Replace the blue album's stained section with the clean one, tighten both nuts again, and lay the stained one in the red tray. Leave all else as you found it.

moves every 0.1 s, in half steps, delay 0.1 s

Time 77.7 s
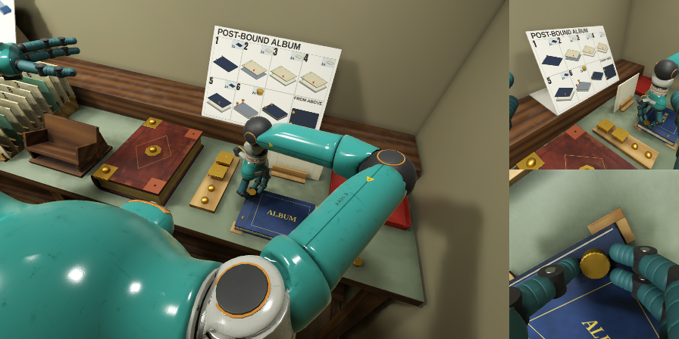C546 R510657375501600501582499557026t500478645i512521647m488521646e564582327 L400572396592506539539498408126t500575645i512426647m488426647e329632338

R499502502501612503500
R502500501502612501500i500501500e499494502
R500500500500610500500
R499498502500610500500
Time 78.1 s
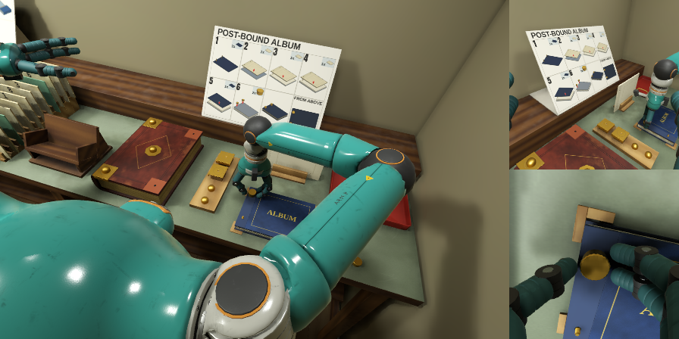C546 R509658375500600501599500487028t500477645i512521646m488522646e564583327 L400572396592506539539497408126t500575645i512426647m488426647e329633338

R499498502502612501500
R502500501502612501500
R502500501500612500500e497494501
R502500501500612500500
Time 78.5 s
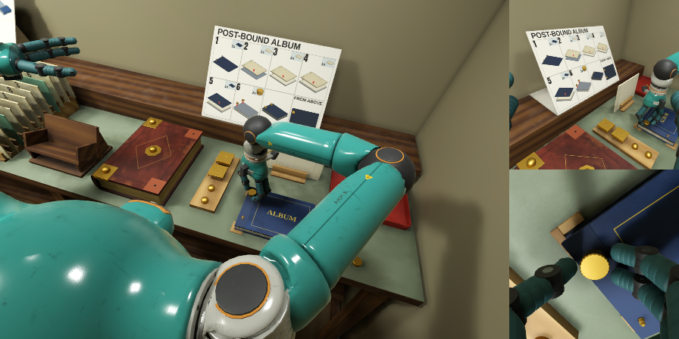C546 R509658375500600501558500418028t500477645i512522646m488522646e564583327 L400572396592506539539497408126t500575645i512426647m488426647e329633339

R500500500500612500500
R501502498499612502500
R500500500502610501500e501494498
R502500501502612501500t500504500i500496500m500497500
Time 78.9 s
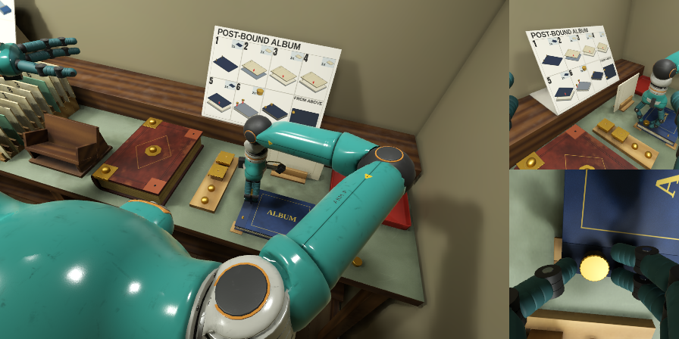C546 R510658375500600500468500405028t500477645i512522646m488522646e564582327 L400572396592506539539497408126t500575645i512426647m488426647e329633338

R500500500500612500500t500509500m500491500
R501500498500612500500t500504500i500496500
R501500498502610501500t500504500i500495500m500496500e501494498
R501500498502604501500t500499500m500501500
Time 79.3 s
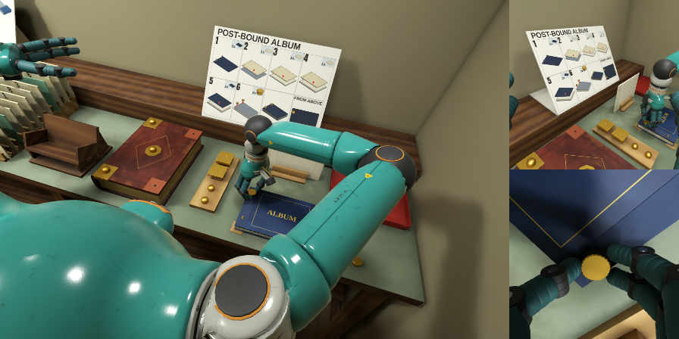C546 R510657376500600500413500450019t500481646i512518646m488517647e564582327 L400572396592506539539497408126t500575645i512426647m488426647e329632338

R501500498500568500500i500495500
R500500500500520500500t500504499i500499500m500496499
R499500502500460500500t500509497i500497498m500491497
R501500503500412500500t500511496i500494497
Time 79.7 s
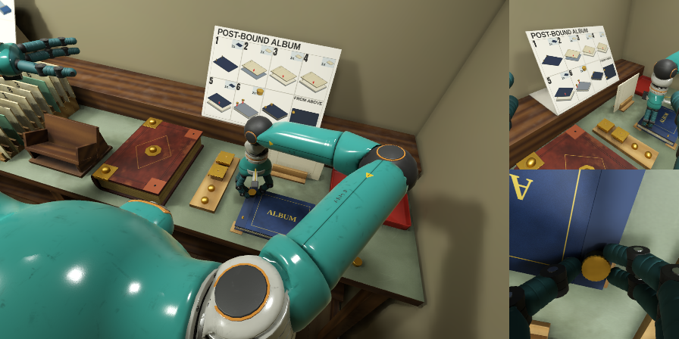C546 R510658375500600500400500497019t500481646i512516647m488518647e564581327 L400572396592506539539497408126t500575645i512426647m488426647e329632338

R500500500498392499500
R500500500498388499500i500492498m500492498e499498502
R500500500498388499500t500511496i500492497m500491497
R500498500500388500500t500512495i500491497m500490497
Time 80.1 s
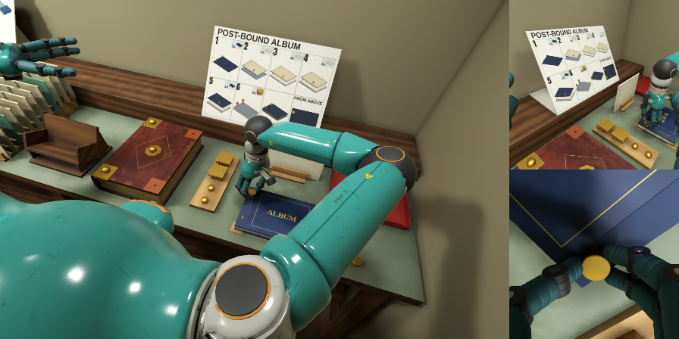C546 R510658376500600500427500431016t500483645i512515646m488516646e564581327 L400572396592506539539497408126t500575645i512426647m488426647e329632338

R498500499500388500500t500513495
R498500499498388499500
R498500499499388497500e497498501
R498500499500388500500
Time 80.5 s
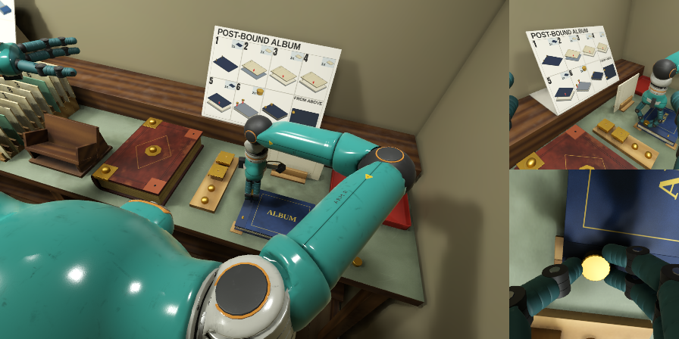C546 R510658376500600500502500400015t500483645i512515646m488515646e564582327 L400572396592506539539497408126t500575645i512426647m488426647e329632338

R499498497500388500500
R499500497500388500500
R501500498498388499500
R501498498498388499500e500496500
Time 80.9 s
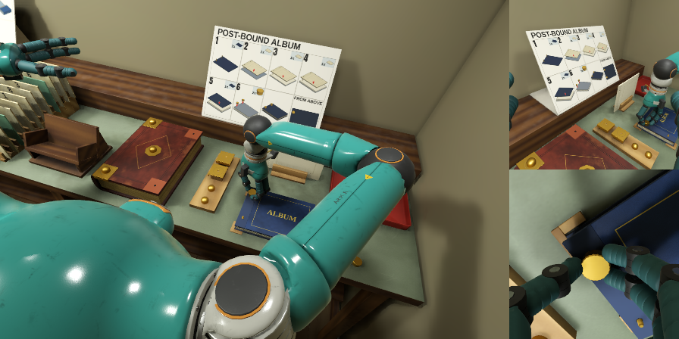C546 R509658376500600501575500434015t500483645i512515646m488515646e564583327 L400572396592507539539497408126t500575645i512426647m488426647e329632338

R501500498501390498500
R501500498501388498500
R501498498500388500500
R501500498498388499500
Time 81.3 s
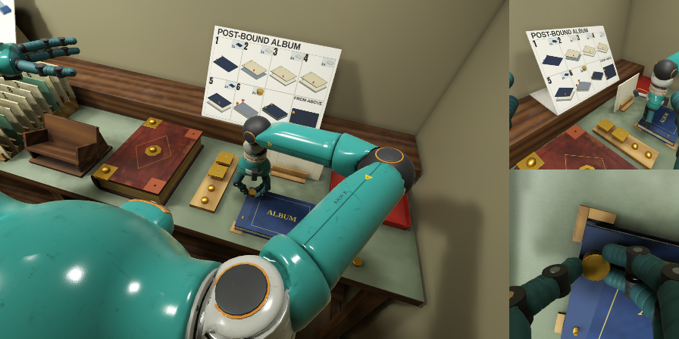C546 R509657375501600501598499522015t500483645i512515646m488515646e564583327 L400572396592506539539497408126t500575645i512426647m488426647e329632338

R503500499498388499500
R503500499500388500500e501496498
R503500499500390500500
R503498499500390500500
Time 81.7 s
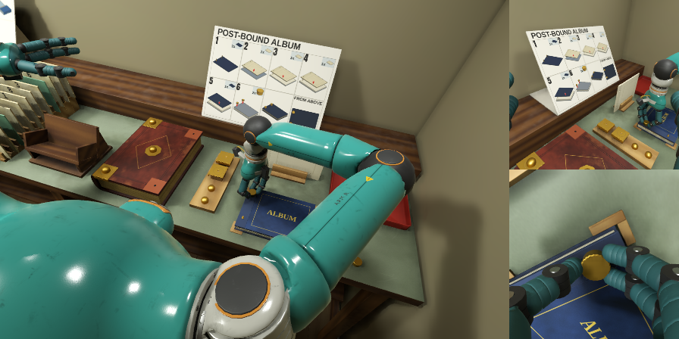C546 R509658375500600501559499581015t500483645i512515646m488515646e564583327 L400572396592506539539497408126t500575645i512426647m488426647e329632338

R503500499498388499500
R502500501499388497500
R502500501501388498500
R502498501500396500500e501496498
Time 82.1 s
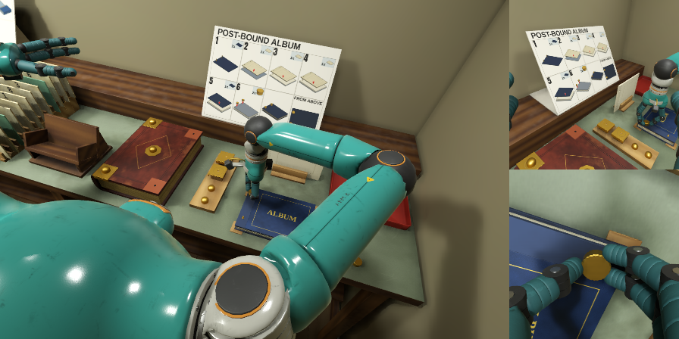C546 R510657375500600500480500598015t500483645i512515646m488515647e565584327 L400572396592506539539497408126t500575645i512426647m488426647e329632338

R500498500500434500500
R500500500
R500500500500496500500
hold
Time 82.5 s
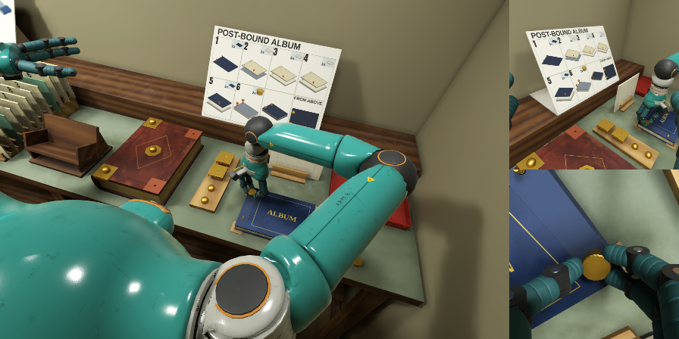C546 R510657375500600501435499576015t500483645i512515646m488515647e565583326 L400572396592506539539497408126t500575645i512426647m488426647e329632338

hold
R500500500500498500500t500510496i500494498m500492497
R500500500500504500500t500503499i500498499m500497499
R500500500500544500500t500499500i500501500m500501500
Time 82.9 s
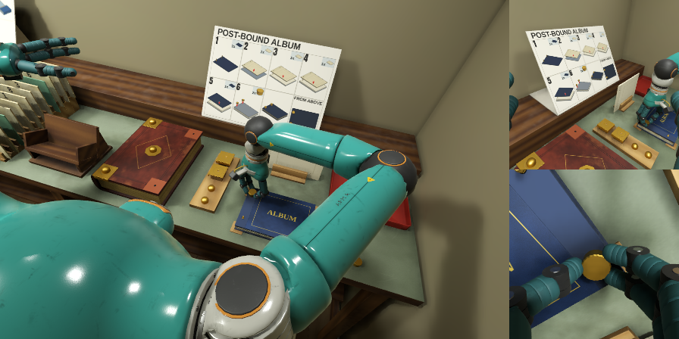C546 R510657375500600501436499577016t500483645i512515646m488516647e565583326 L400572396592506539539497408126t500575645i512426647m488426647e329632338

R500500500500588500500t500498500i500502500m500502500
R500500500500608500500t500497500i500503500m500503500
R498500499499610502500t500496500i500504500m500504500e499494502
R498500499502612501500
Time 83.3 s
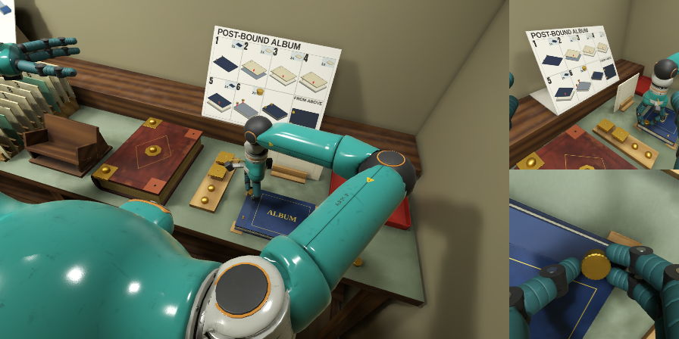C546 R510657375500600500503500600022t500479645i512519646m488519647e564583327 L400572396592506539539497408126t500575645i512426647m488426647e329632338

R499498502502612501500t500498500m500503500
R499500502500612500500i500502500
R500500500500612500500e496496503
R500500500500612500500
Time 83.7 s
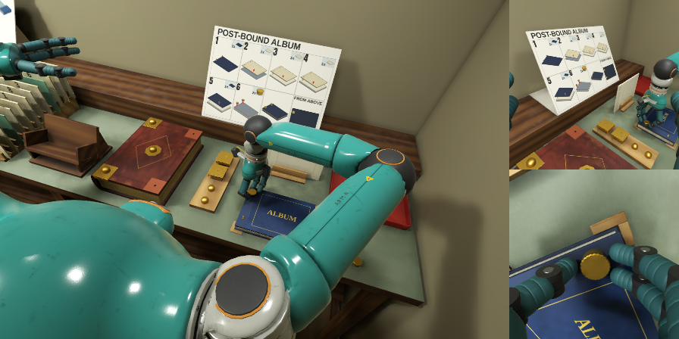C546 R509657375501600500569499573027t500477646i512521646m488521647e564583327 L400572396592506539539497408126t500575645i512426647m488426647e329632338

R500500500500612500500
R500502500500612500500
R499500502502610501500e498494504
R499500502502610501500
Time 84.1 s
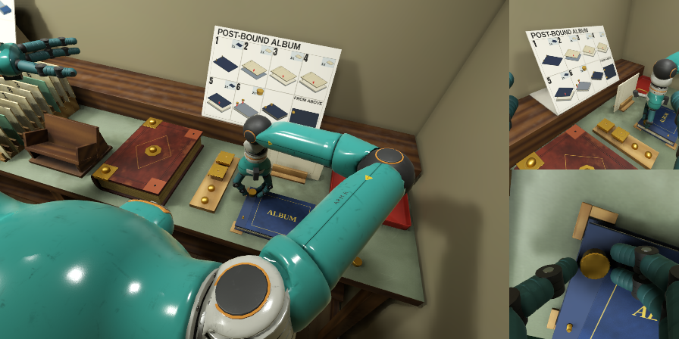C546 R509657375500600500599500488027t500477645i512522646m488522647e564582327 L400572396592506539539497408126t500575645i512426647m488426647e329633338

R500500500500612500500
R500498500500612500500
R500500500500612500500
R501500503501612498500e496492503
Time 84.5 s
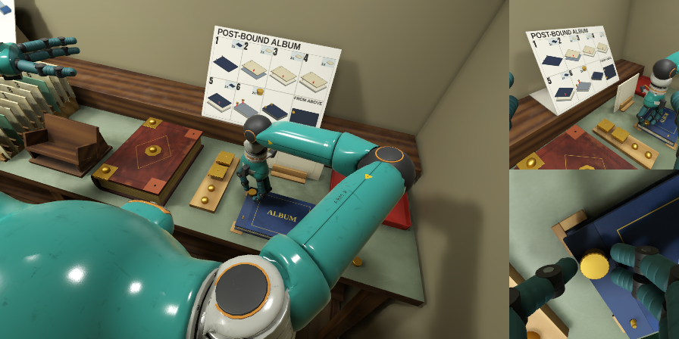C546 R509657375500600500566499425027t500477645i512522646m488522647e564582328 L400572396592506539539497408126t500575645i512426647m488426647e329633339

R502500501501612498500
R500500500500610500500
R500502500500612500500
R502500501500612500500e498494499
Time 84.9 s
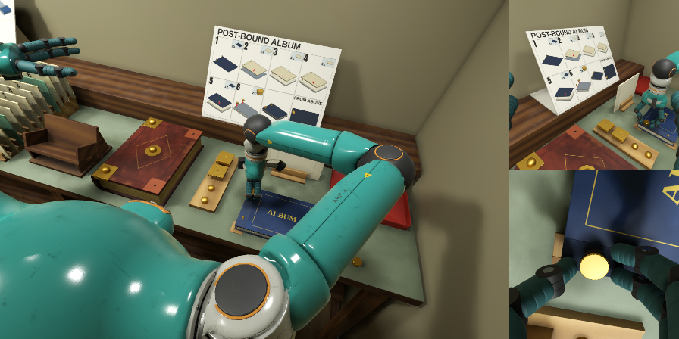C546 R510657375500600499489499401027t500477645i512522646m488522647e564582328 L400572396592506539539497408126t500575645i512426647m488426647e329633339

R501500498500612500500t500504500i500496500m500495500
R501498498501610498500t500505500m500494500
R501502498501610498500t500505500i500496500
R500500500502612501500t500500499i500495500m500494500e500494500
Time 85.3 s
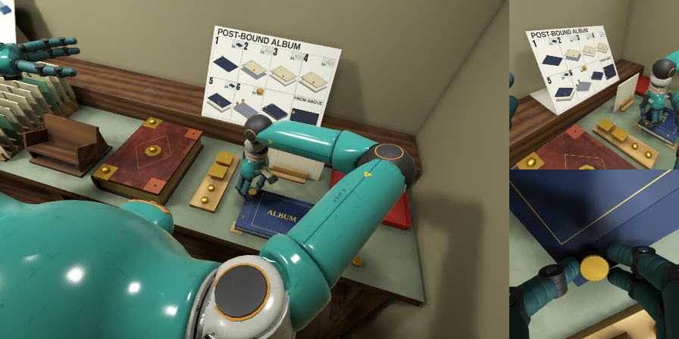C546 R510657375501600499419500441021t500480646i512519646m488518647e563581328 L400572396592506539539497408126t500575645i512426647m488426647e329632338

R500500500502604501500t500499500m500499500
R501498498500568500500i500496500
R500498500500520500500t500504499i500500499m500497498
R500500500500460500500t500509497i500496498m500492497
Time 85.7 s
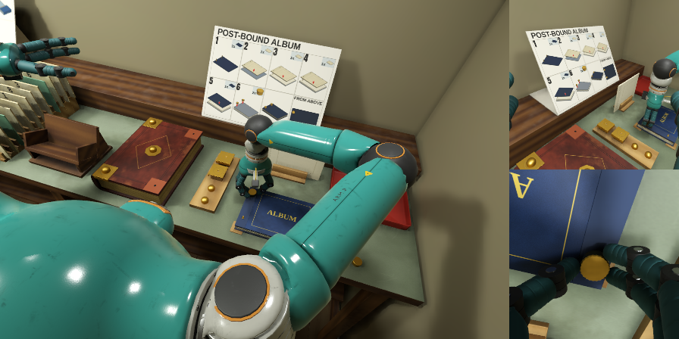C546 R510657375500600499400500498020t500479646i512516647m488517647e564580327 L400572396592506539539497408126t500575645i512426647m488426647e329633338

R500502500500412500500t500511497i500495498m500491497
R500500500498392499500t500509497i500494498
R499500502498388499500t500509497i500494498
R499500502499388502500t500510496i500493497m500491497e499498502
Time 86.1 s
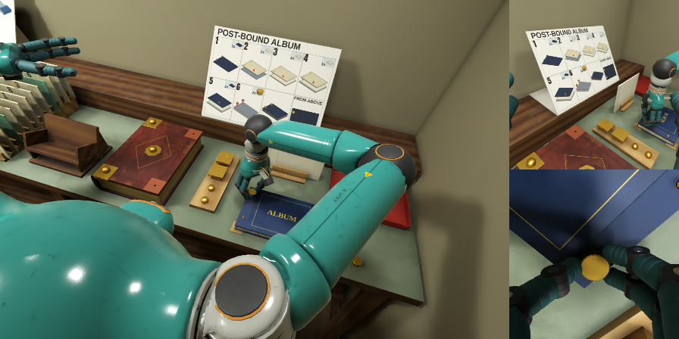C546 R510657375501600499420500439016t500482645i512515646m488515646e564581327 L400572396592506539539497408126t500575645i512426647m488426647e329632338

R500500500499388502500t500511496i500492497m500490497
R498500499500388500500t500512495
R498500499500388500500
R498500499500388500500
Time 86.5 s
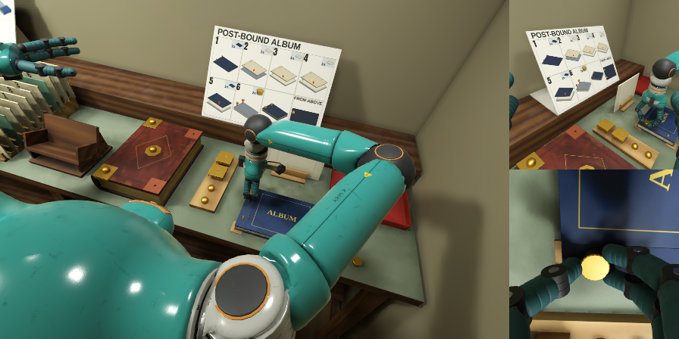C546 R510657376501600499491499400016t500482645i512515646m488514647e564581328 L400572396592506539539497408126t500575645i512426647m488426647e329633339

R498500499500388500500
R498500499498388499500
R498500499497388501500e497496501
R498500499499388502500
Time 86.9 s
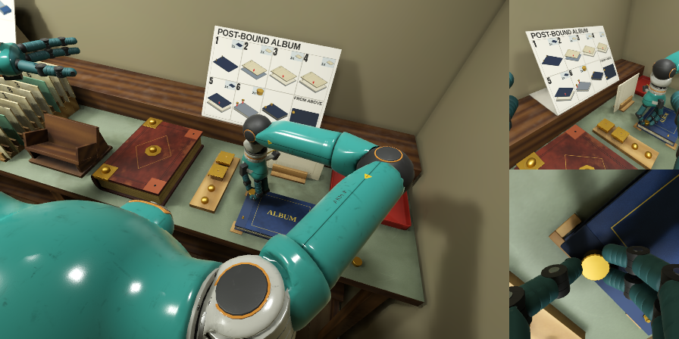C546 R509657376501600499568499427015t500482645i512515646m488515647e564583328 L400572396592506539539497408126t500575645i512426647m488426647e329633339

R499498497500390500500
R499500497500388500500
R500500500500388500500
R501498498499388502500
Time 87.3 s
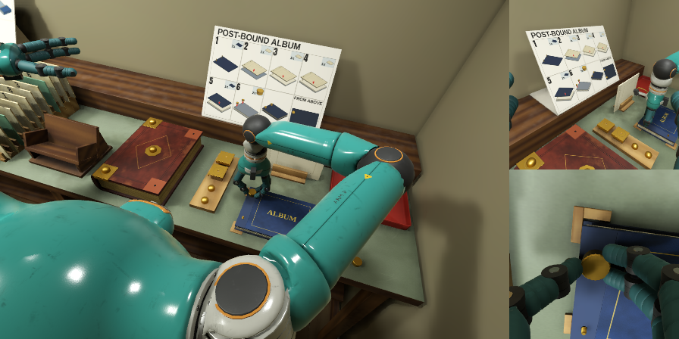C546 R509657375501600500600499501015t500482645i512515646m488515647e564582328 L400572396592506539539497408126t500575645i512426647m488426647e329633338

R501500498497388501500
R501500498498388499500e500496500
R501500498500388500500
R501500498499388502500
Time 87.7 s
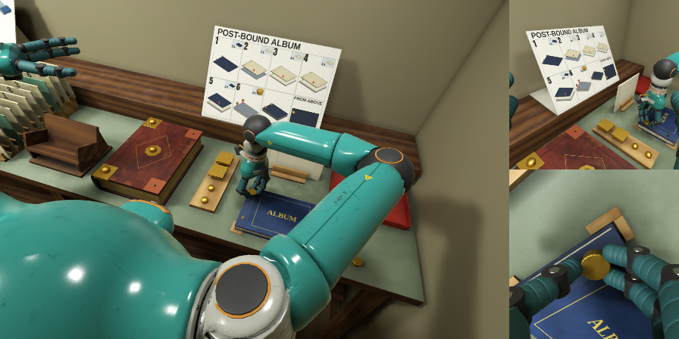C546 R509657375501600500559500581015t500482645i512515646m488515647e564583327 L400572396592506539539497408126t500575645i512426647m488426647e329633338

R500500500499390502500
R500500500500390500500
R500500500500388500500
R502500501497388501500e500496500
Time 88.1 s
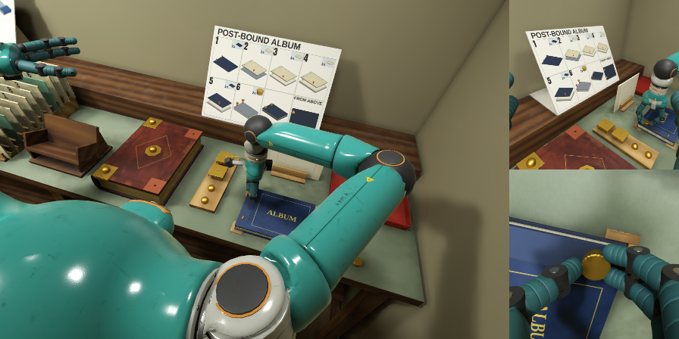C546 R510657375500600500480500598015t500482645i512515646m488515647e565584327 L400572396592506539539497408126t500575645i512426647m488426647e329632338

R502500501497396501500t500511496m500489496
R500500500500434500500
R500500500500476500500
hold
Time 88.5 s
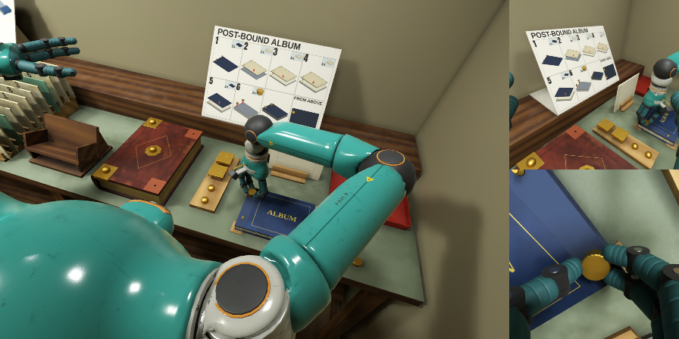C546 R510657375500600500436500576015t500482645i512515646m488515647e565584327 L400572396592506539539497408126t500575645i512426647m488426647e329633338

hold
R500500500500498500500t500509497i500494498m500492497
R500500500500504500500t500503499i500498499m500497499
R500500500500544500500t500499500i500501500m500501500
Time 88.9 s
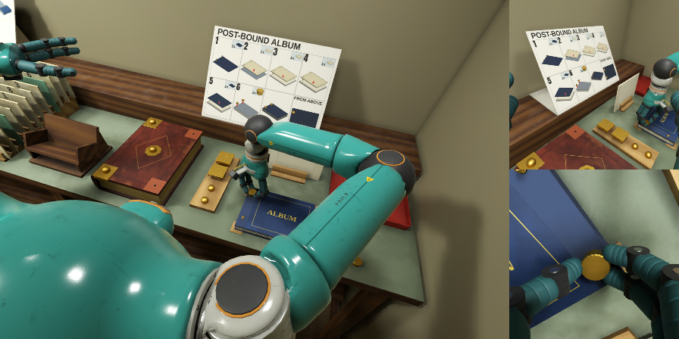C546 R510657375500600500435500576016t500482645i512515646m488515647e565584327 L400572396592506539539497408126t500575645i512426647m488426647e329632338

R500500500500588500500t500498500i500502500m500502500
R500500500501608498500t500497500i500503500m500503500
R498500499501612498500t500497500i500504500m500503500e497492501
R498500499501612498500
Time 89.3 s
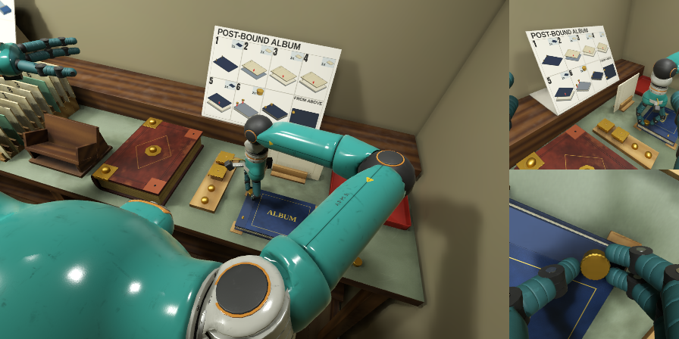C546 R510657375500600500493500600021t500479645i512518646m488518647e564584327 L400572396592506539539497408126t500575645i512426647m488426647e329632338

R497498501502610501500t500499500m500504500
R500502500502612501500i500502500
R500500500500612500500e499496502
R500500500500612500500
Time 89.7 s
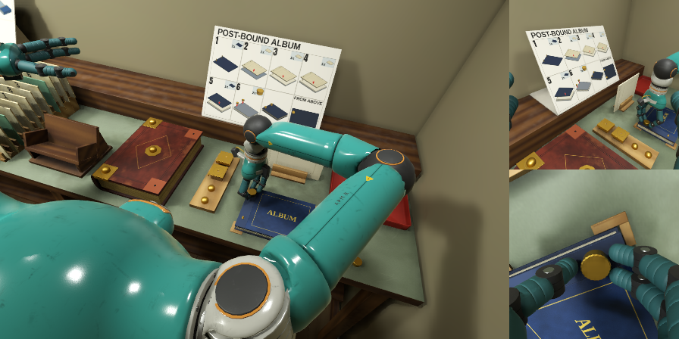C546 R509657375500600500569500573026t500478645i512521646m488521647e564583327 L400572396592506539539497408126t500575645i512426647m488426647e329632338

R499500502501612498500t500499500
R499500502501612498500
R499500502500610500500e497494501
R500500500502610501500
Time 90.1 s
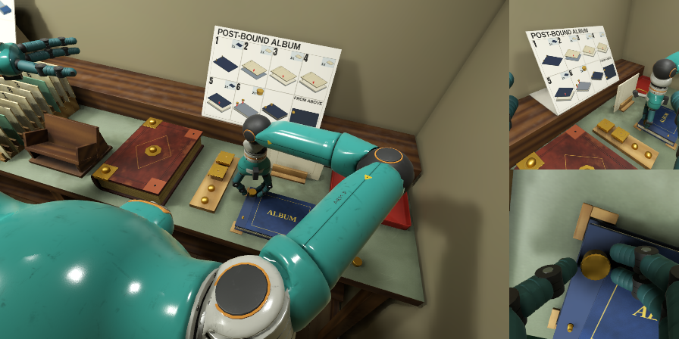C546 R509657375501600499600499498028t500477645i512521646m488522647e564583328 L400572396592506539539497408126t500575645i512426647m488426647e329632338

R500498500501612498500
R500500500501612498500
R501500503500612500500e499494502
R502500501500612500500
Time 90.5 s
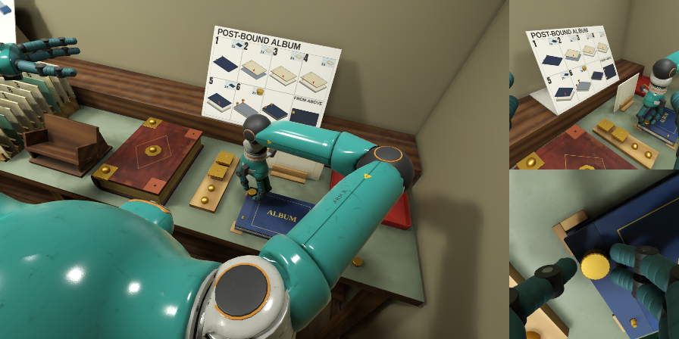C546 R509657375501600499566499425028t500477645i512521646m488522647e563582328 L400572396592506539539497408126t500575645i512426647m488426647e329632338

R502500501501612498500
R500500500503612499500
R500500500502610501500
R501500498500610500500e500494500
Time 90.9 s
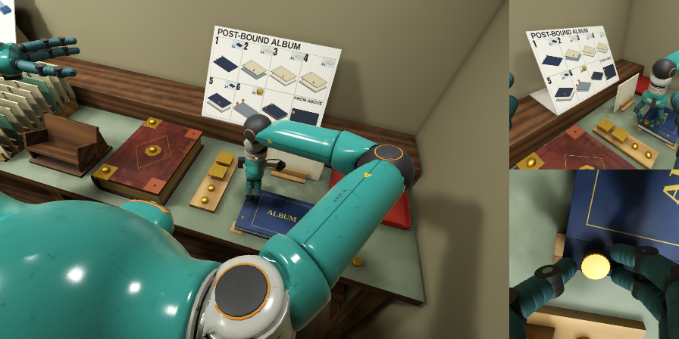C546 R509657376500600499489500401028t500477645i512521646m488522647e563581328 L400572396592506539539497408126t500575645i512426647m488426647e329632338

R503500499500612500500t500504500i500497500m500495499
R500500500501612498500t500510500i500491500m500494499
R500500500501612498500t500505501i500495501m500494500
R500500500500612500500t500502500i500496500m500495500e498492499
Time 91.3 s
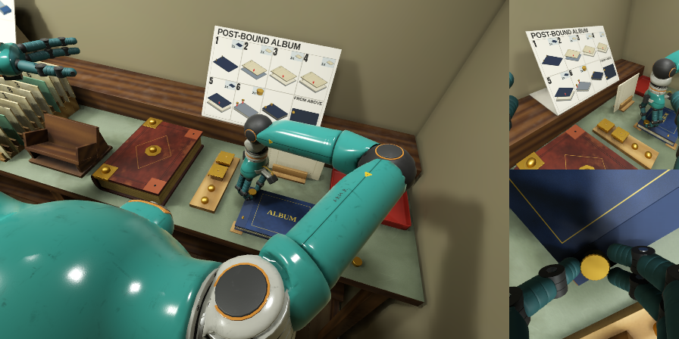C546 R510657376501600499419500441020t500481646i512517646m488518646e564581328 L400572396592506539539497408126t500575645i512426647m488426647e329633338

R501500498502604501500t500499499i500501500m500495500
R501498498500566500500t500507498i500497499m500497499
R501502498500520500500t500512496i500493498m500495498
R500502500500460500500t500514495i500491497m500493497
